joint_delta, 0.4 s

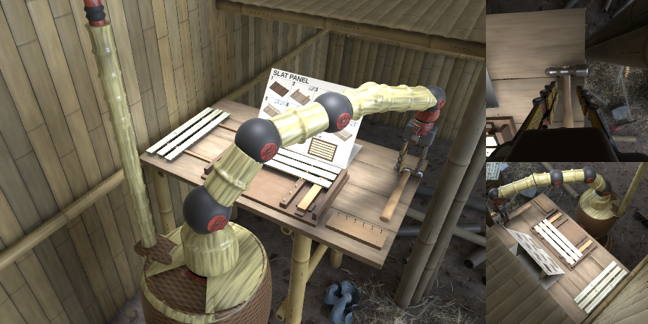R joints 29 42 33 30 0 76 -28, 720 -382 840, -1 1 -100, -1 -100 -1, 42. Torso joints 72. Base. Camera -522 -485 1713, 66 44 -61, 54 -84 -2

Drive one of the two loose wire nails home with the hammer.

R500513512505500469500500 B500500500
